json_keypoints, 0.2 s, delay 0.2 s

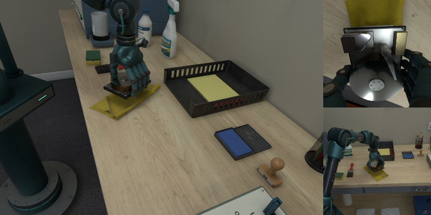R 584 137 73, 1 0 -100, 98 -21 1, 96, tips 0 -59 145, 35 55 147, 12 55 147, -12 55 147, -35 56 147. Camera 897 -433 483, -23 75 -62, 93 36 9
{"arm": {"points": [583.4, 137.6, 192.6, 527.4, 149.0, 72.1, 641.3, 125.1, 73.1], "thumb": [0.0, -59.3, 144.8], "index": [34.5, 54.8, 146.8], "middle": [11.5, 55.1, 146.8], "ring": [-11.5, 55.4, 146.7], "little": [-34.5, 55.9, 146.7]}}

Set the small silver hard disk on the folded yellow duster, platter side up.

{"arm": {"points": [582.0, 138.9, 190.8, 533.1, 150.1, 70.6, 632.1, 128.2, 71.0], "thumb": [0.0, -33.0, 144.7], "index": [34.5, 43.3, 147.5], "middle": [11.5, 43.5, 147.5], "ring": [-11.5, 42.7, 147.4], "little": [-34.5, 45.2, 147.5]}}
